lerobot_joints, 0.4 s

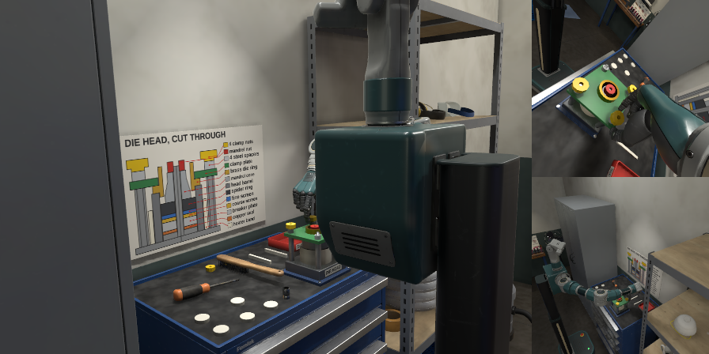R joints 98 64 -109 66 134 -87 -103, 513 -384 154, 1 0 -100, -16 99 0, 23, tips 15 21 124, 15 73 125, 6 43 74, -10 40 66, -21 39 59. Torso joints 847. Base. Camera -296 634 496, 69 -70 -16, -72 -70 -4
{"j1.pos": 97.6, "j2.pos": 64.3, "j3.pos": -108.8, "j4.pos": 66.2, "j5.pos": 134.4, "j6.pos": -87.1, "j7.pos": -103.1, "grip.pos": 24, "thumb_x.pos": 14.5, "thumb_y.pos": 20.6, "thumb_z.pos": 123.9, "index_x.pos": 14.8, "index_y.pos": 73.3, "index_z.pos": 125.4, "middle_x.pos": 6.3, "middle_y.pos": 43.1, "middle_z.pos": 74.2, "ring_x.pos": -9.8, "ring_y.pos": 40.2, "ring_z.pos": 66.1, "little_x.pos": -21.4, "little_y.pos": 38.7, "little_z.pos": 59.1, "t1.pos": 847.3, "forward.pos": 0.0, "left.pos": 0.0, "turn_left.pos": 0.0}

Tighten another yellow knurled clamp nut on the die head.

{"j1.pos": 97.6, "j2.pos": 50.2, "j3.pos": -112.8, "j4.pos": 55.8, "j5.pos": 123.3, "j6.pos": -110.3, "j7.pos": -146.9, "grip.pos": 24, "thumb_x.pos": 14.2, "thumb_y.pos": 21.3, "thumb_z.pos": 123.9, "index_x.pos": 14.6, "index_y.pos": 72.9, "index_z.pos": 125.4, "middle_x.pos": 6.3, "middle_y.pos": 43.3, "middle_z.pos": 73.9, "ring_x.pos": -9.9, "ring_y.pos": 39.9, "ring_z.pos": 65.9, "little_x.pos": -21.2, "little_y.pos": 38.7, "little_z.pos": 59.2, "t1.pos": 846.6, "forward.pos": -0.1, "left.pos": -0.1, "turn_left.pos": 0.0}
